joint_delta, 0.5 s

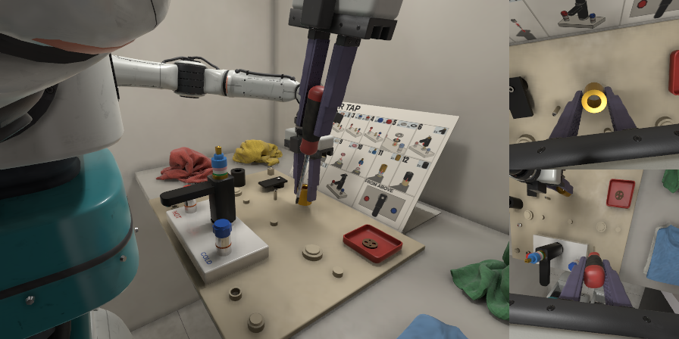R joints 115 42 -90 109 -62 88 -111, 395 -111 303, 0 21 -98, 0 -98 -21, 29. L joints 82 13 -91 61 84 -84 49, 566 82 61, 0 0 -100, 0 -100 0, 41. Torso joints 351. Base. Camera 117 -397 382, 49 79 -36, 85 -53 -2

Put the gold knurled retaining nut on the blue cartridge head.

R497501498503497497501472 L553509520528531445515490 T503 B500500500
